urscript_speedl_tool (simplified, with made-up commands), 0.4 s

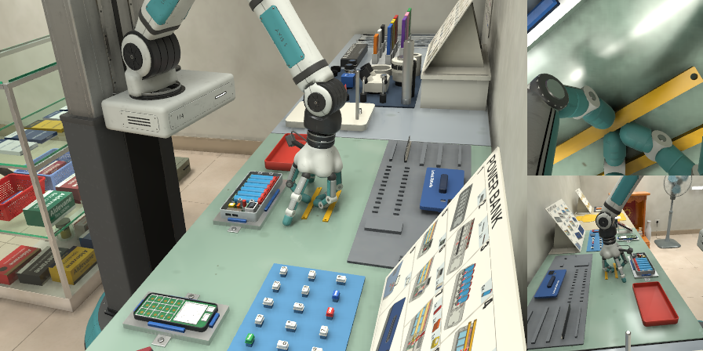R 72 582 1038, -12 99 4, 94 12 -32, 8, tips 0 -14 133, 102 -33 138, 7 9 132, -6 8 133, -101 -33 139. Base. Camera 1343, -3 44 90, 100 7 0

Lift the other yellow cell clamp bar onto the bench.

speedl(in_tool([0.000, 0.000, 0.000, 0.00, 0.00, 0.00]), a=5)
rq_move(234)
set_thumb([0.000, -0.010, 0.001])
set_index([0.000, 0.000, 0.000])
set_middle([0.007, 0.005, 0.000])
set_ring([-0.004, 0.007, 0.000])
set_little([0.000, 0.000, 0.000])
set_base([0.000, 0.000, 0.000])
